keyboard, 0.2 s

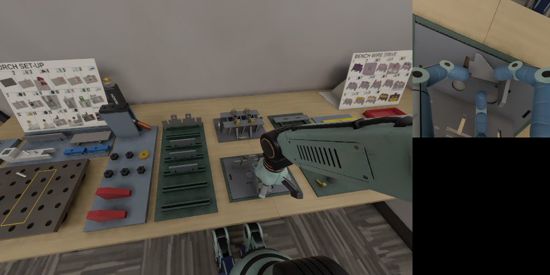R 224 505 198, 18 98 0, -98 18 2, 39, tips 0 -27 132, 24 14 133, -24 14 133. Base. Camera 536, 0 77 64, 100 0 0

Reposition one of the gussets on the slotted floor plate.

> d2 f4 w1 l5
